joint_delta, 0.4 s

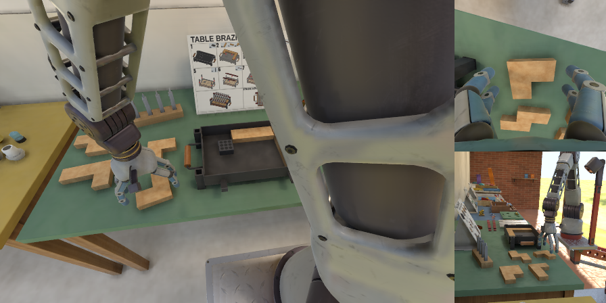R joints -51 23 121 0 36 -54, 589 356 57, 0 0 -100, -26 97 0, 117, tips 18 -67 147, 18 67 147, -18 66 147, -18 -67 146. Torso joints 355. Base. Camera 308 179 503, 65 -9 -76, -14 -99 0

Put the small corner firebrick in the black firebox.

R499503501503494499501t500500500i500500500r500500500
